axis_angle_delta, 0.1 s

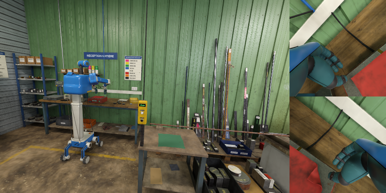R 719 -96 171, -9 14 -99, 100 0 -9, 20, tips 15 29 124, 21 65 125, 4 64 125. L 730 129 173, -9 0 -100, -100 0 9, 20, tips 15 -30 124, 21 -64 125, 4 -64 125. Base. Camera -1911 -1379 653, 98 13 -18, 14 -99 4

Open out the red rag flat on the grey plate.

right position: 0.0 0.0 0.0; gripper: 2.0; thumb: 0.0 0.0 0.0; index: 0.0 0.0 0.0; middle: 0.0 -0.1 0.0
left position: 0.0 0.0 0.0; gripper: 2.0; thumb: 0.0 0.0 0.0; index: 0.0 0.0 0.0; middle: 0.0 -0.1 0.0
